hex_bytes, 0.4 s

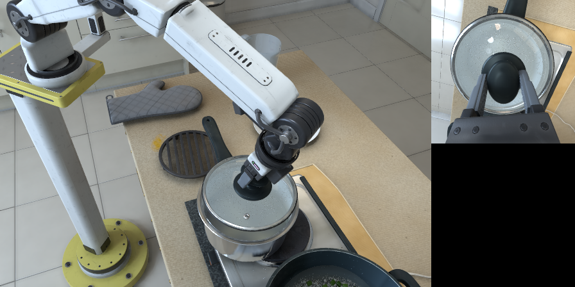R 70 539 449, -25 93 28, 75 0 66, 43. Camera 783, 0 71 70, 100 0 0

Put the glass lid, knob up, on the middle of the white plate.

9A8A8277A6D3812ABC835
